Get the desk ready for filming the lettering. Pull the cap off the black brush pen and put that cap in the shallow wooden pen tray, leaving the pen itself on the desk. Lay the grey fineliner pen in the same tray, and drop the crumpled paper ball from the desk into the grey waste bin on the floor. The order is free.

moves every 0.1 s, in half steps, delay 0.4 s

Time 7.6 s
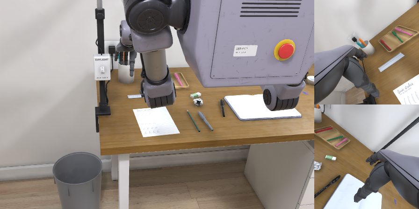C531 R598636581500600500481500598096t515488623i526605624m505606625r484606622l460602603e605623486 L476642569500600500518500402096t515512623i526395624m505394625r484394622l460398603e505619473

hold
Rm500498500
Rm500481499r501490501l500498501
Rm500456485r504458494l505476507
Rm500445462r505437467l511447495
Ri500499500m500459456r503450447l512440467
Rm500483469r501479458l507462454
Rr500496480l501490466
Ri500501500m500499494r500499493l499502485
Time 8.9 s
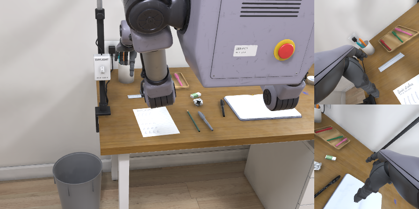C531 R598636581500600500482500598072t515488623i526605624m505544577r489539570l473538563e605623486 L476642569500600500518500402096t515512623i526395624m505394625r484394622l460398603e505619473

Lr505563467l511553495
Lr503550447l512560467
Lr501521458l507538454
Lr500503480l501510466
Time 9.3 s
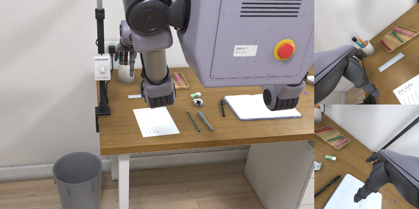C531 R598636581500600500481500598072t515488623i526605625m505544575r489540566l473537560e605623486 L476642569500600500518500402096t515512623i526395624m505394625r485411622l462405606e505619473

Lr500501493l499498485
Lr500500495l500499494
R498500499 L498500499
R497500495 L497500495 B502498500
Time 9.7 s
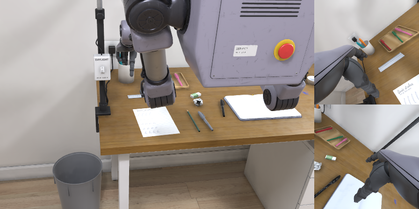C531 R598636581500600500481500598072t515488623i526605625m505544575r489540566l473537560e605623486 L476642569500600500518500402096t515512623i526395624m505394625r489460571l473464566e505619473

R495500491 L495500491l500500499 B504496500
R492500488 L492500488 B506495500
R490500484 L490500484 B507494500
R485502480 L485500480 B509492500
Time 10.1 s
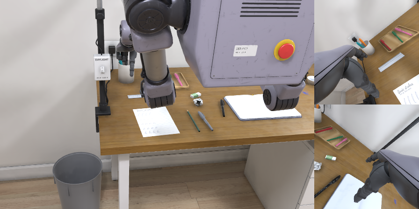C531 R597636581500600500482500598072t515488623i526605625m505544575r489540566l473537560e604623485 L476642569500600500518500402096t515512623i526395624m505394625r489460567l473463560e505619473

R485500477 L485500477 B510491500
R487498476 L487500476 B511490500
R483500473 L483500473 B511490500
R483502473 L482500472 B511489500
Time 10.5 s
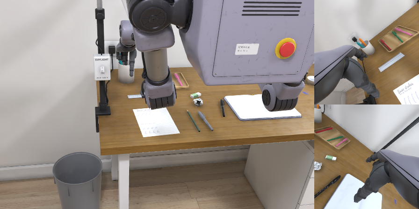C531 R597636581500600500482500598072t515488623i526605625m505544575r489540566l473537560e604625486 L476642569500600500519500402096t515512623i526395624m505394625r489460566l473463559e506620474

R482500475 L483500473 B512489500
R485500474 L484500476 B512489500
R484500476 L484500476 B511490500
R485500477 L487500478 B509491500
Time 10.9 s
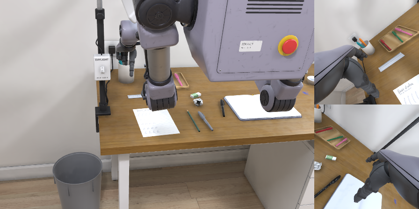C531 R597636581500600500481500598072t515488623i526605625m505544575r489540566l473537560e602626487 L476642569500600500518500402096t515512623i526395624m505394625r489460566l473463559e507623475

R488500480 L488502480 B508493500
R490500484 L490500484 B507494500
R492500488 L492498488 B506495500
R494500492 L494500492 B504496500
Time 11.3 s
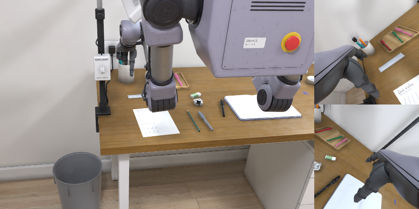C531 R598636581500600500482500598072t515488623i526605625m505544575r489540566l473537560e600626487 L476642569500600500518500402096t515512623i526395624m505394625r489460566l473463559e507624476

hold
hold
hold
R498500499500498500500t500502501i500498501 L503500500t500498501i500502501m500502500
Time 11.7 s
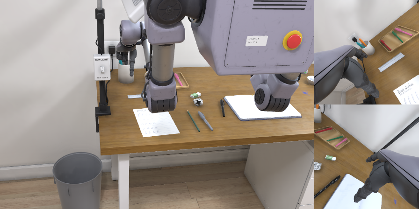C531 R598636581500600500482500598072t515488623i526605625m505544575r489540566l473537560e599626488 L476642569500600500518500402096t515512623i526395624m505394625r489460566l473463559e507625477

R498500499500496500500t500505501i499494501 L506500500t500494501i499505501m500506500
R497502495500494500500t500509501i499491501 L511500496t500491501i499509501m500509500
R495504491500492500500t500511501i499490500 L515502494501502498500t500490501i499510500m500510500
R492506488500488500500t500511500i499490499 L522502492501504498500t500490500i499510500m500511500
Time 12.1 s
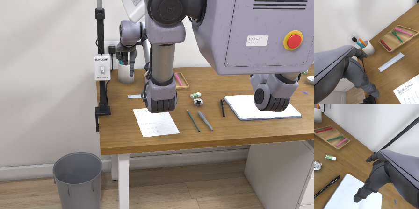C531 R597636581500600500481500598071t515488623i526605625m505544575r489540566l473537560e599626488 L476642569500600500518500402096t515512623i526395625m505394625r489460566l473463559e507625477

R490506487500486500500t500508500i499490494 L525502492503508497500t500490500i499509500m500511500
R492506485500482500500i499490490 L529500490504512495500t500489500i499510500m500511500
R489508483500480500500t500501496i500491487 L533500489507514495500t500489500i499510500m500511500
R487510481500478500500t500505493i499491490 L537502487508516494500t500489500i499511500m500511500
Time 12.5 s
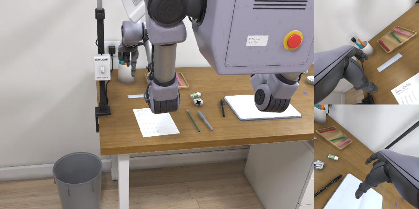C531 R596636579500600500475500597053t515500626i525592625m505544575r489540566l473537560e599627487 L479642568500600501517501401078t515500625i525408626m505406625r489460566l473463559e510626476

R485512480500476500500t500508488i499491494 L540502487508520491500t500490500i499511500m500511500
R485514477499474502500t500510487i499490498 L543502486508522491500t500492500i500505500m500505500
R485516477499474502500t500510491i499494500 L546502486509524489500t500498500i500504500m500504500
R487516476500472500500t500510496i499495500 L548502486512526489500t500501500m500501500
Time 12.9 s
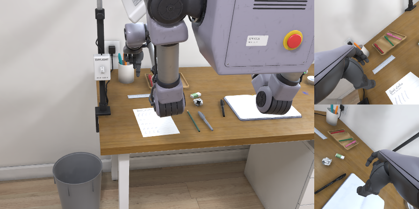C531 R594638576500600500462500592040t515506622i524578612m505544575r489540566l473537560e600627484 L486642566504600505508504400051t515487625i523420626m505420625r489460566l473463559e514626472

R484518476500472500500t500510499i500495500 L547502487512528489500t500495499i500505499m500505499r500500499l500500499
R482522475500470500500t500505499 L550502487512530489500t500499500i500501500m500501500l500499500
R484524476499468502500i500498500 L553500487513532488500t500499500i500499500l500500501
R485524477499468502500t500501500 L552500488512534486500t500501500l500500501
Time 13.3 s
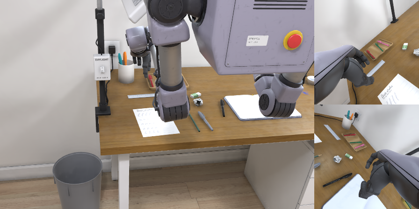C531 R591641571500600500445500583022t515519609i523568610m505544575r489540566l473537560e602628481 L496643563512599510491511401038t515481625i523427626m505427625r489460566l473463559e516627467

R485526477499468502500t500502500 L550500490513534485500m500499500
R483528480500470500500 L549502492514534486500r500500501
R484530481500470500500t500503499i500496499m500500499r500500499l500500499 L552502491514534486500
R486532483500470500500t500501500i500500499r500500501l500501500 L550502493513534485500
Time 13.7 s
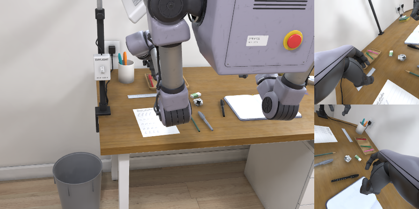C531 R588646566500600500428500569015t516525608i522565610m505544575r489540566l473537560e604629478 L507643561523596515470521407036t515479624i523428625m505429625r489460566l473462560e517628462

R487532484499470502500t500502500i500501500r500500501l500500501 L549500494513536485500
R487532484499470502500l500500501 L546500495514536486500
R489532485500472500500t500501500m500500501 L545500496514534486500
R492532488500474500500r500500499 L541502498512532486500
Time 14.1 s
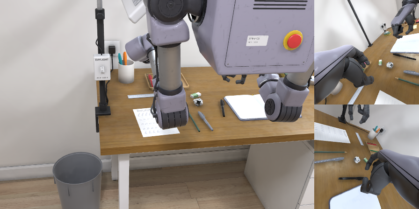C531 R584652562501600500414500551011t516527608i522562609m505544574r489540566l473538559e605629476 L518643559536592517452534419036t515479624i523428625m505428625r489460566l473462560e514629460

R492532488500476500500 L538500498512534486500
R492532491500478500500 L534500500513532488500
R494530492500480500500 L531500500513530488500
R495528493499482502500 L528500500510528488500
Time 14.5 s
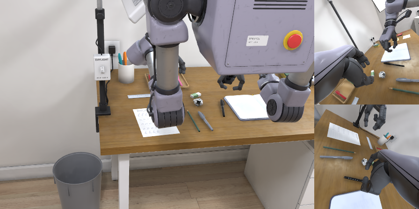C531 R582659559500600500405500532011t516528608i522565610m505544574r489540566l473538560e607629476 L528643558548586515437546437036t515479624i523428625m505428625r489460566l473462560e511629462

R497528495499482502500 L526500501509528489500
R497526497500486500500 L520500501511524491500
R497522497500488500500 L514500499509522492500
R497520497500492500500 L508500499506520492500
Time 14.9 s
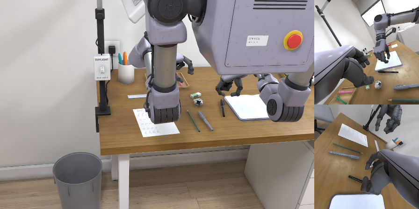C531 R581665557500600500402500518011t516528608i522565610m505544575r489540566l473538560e607629477 L536643558558580511430557457036t515479624i523428625m505428625r489460566l473462560e509628468

R498518499 L504500501506518492500
R498514499502498501500 L500500503505514494500
R498512499 L499500502504512495500
R498510499 L500500500503508497500
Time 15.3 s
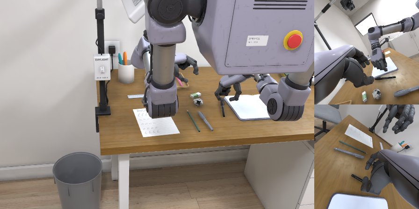C531 R580670556500600499400500509011t516528608i522565610m505544575r489540566l473538560e607629478 L539643558565576506428563473036t515479624i523428625m505428625r489460566l473462560e507627473

R500506500 L500500500503504500500
L500502500501502498500
L500500500
L500500500
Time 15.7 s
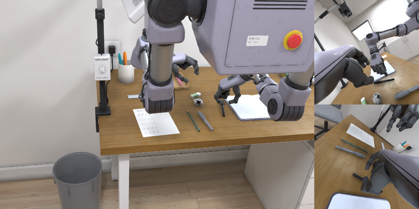C531 R580673556500600500400500508011t516528608i522565610m505544575r489540566l473538560e607629478 L540642558568574503428567481036t515479624i523428625m505428625r489460566l473462560e505625477

hold
hold
hold
R499504502
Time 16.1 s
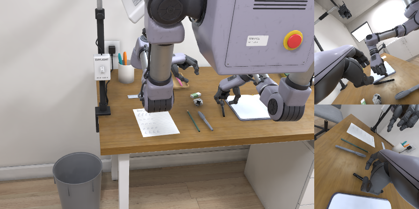C531 R580673556500600500400500508011t516528608i522565610m505544575r489540566l473538560e608629478 L540642558568573502428567482036t515479624i523428625m505428625r489460566l473462560e504625477

R497508503
R497516503
R497524503
R499528504
R500528503
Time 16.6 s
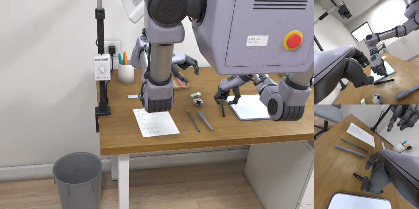C531 R580674556500600500400500508011t516528608i522565610m505544575r489540566l473538560e607629478 L540643558568573502428567482036t515479624i523428625m505428625r489460566l473462560e504625477

R502528501
R500526500
R500520500
R499512502
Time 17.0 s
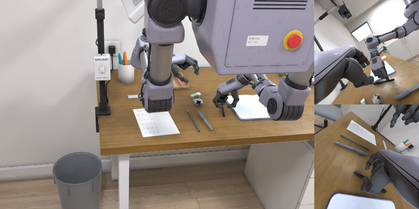C531 R579680557500600500400500508011t516528608i522565610m505544575r489540566l473538560e608629479 L540642558568573502428567482036t515479624i523428625m505428625r489460566l473462560e504625477

hold
hold
R500500500
hold
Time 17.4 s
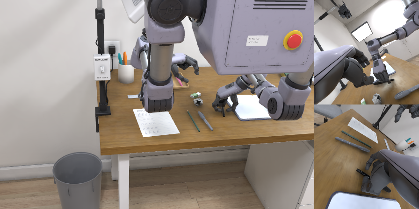C531 R579684557500600500400500508011t516528608i522565610m505544575r489540566l473538560e608629479 L540642558568573502428567482036t515479624i523428625m505428625r489460566l473462560e504625477

hold
R500502500
R500504500
R500506500
R500508500
R500508500
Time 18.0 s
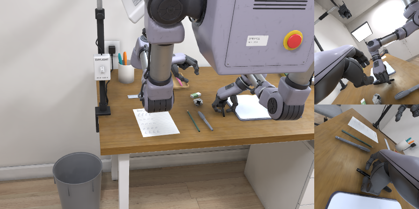C531 R579684557500600500400500508011t516528608i522565610m505544575r489540566l473538560e608629479 L540643558568573502428567482036t515479624i523428625m505428625r489460566l473462560e504625477

hold
R500502500
hold
hold
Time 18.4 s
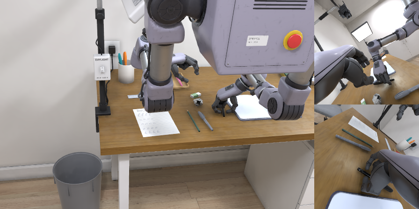C531 R579686557500600500400500508011t516528608i522565610m505544575r489540566l473538560e608629479 L540643558568573502428567482036t515479624i523428625m505428625r489460566l473462560e504625477

R500502500
R500504500
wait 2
Rt500503500i500497500
Rt500504500i500495500
hold
R501504498498500499500t500503501i500496501
Ri500496501
Ri500496501
